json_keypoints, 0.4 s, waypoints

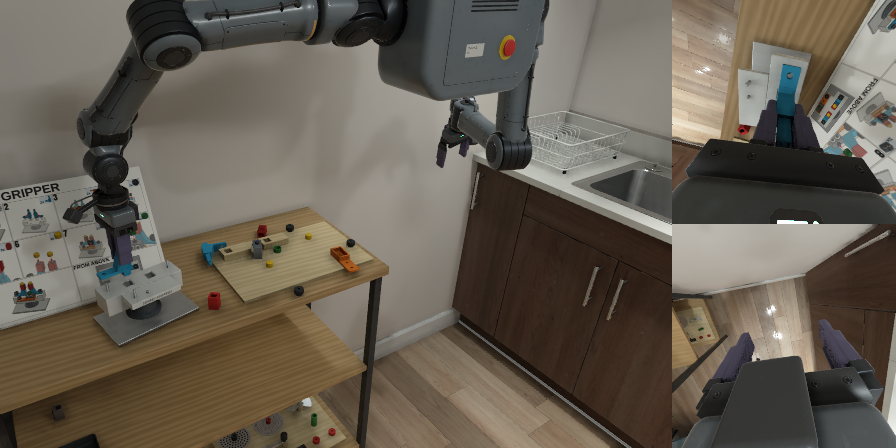R 350 -446 164, 24 -21 -95, -3 -98 21, 94. L 256 670 168, 0 0 -100, 98 19 0, 23. Base. Camera -788 855 775, 72 -52 -47, -57 -82 4
{"right": {"points": [321.4, -421.1, 278.3, 351.1, -390.0, 152.7, 348.3, -501.5, 176.0]}, "left": {"points": [256.4, 670.1, 288.3, 277.0, 673.9, 168.2, 234.8, 665.9, 168.4]}, "base": [0.0, 0.0, 0.000]}

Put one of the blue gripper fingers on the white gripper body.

{"right": {"points": [321.4, -421.1, 278.4, 351.2, -389.9, 152.7, 348.3, -501.5, 176.1]}, "left": {"points": [256.0, 669.8, 277.2, 266.0, 672.0, 157.2, 246.3, 668.3, 157.1]}, "base": [-0.1, 0.1, 0.000]}
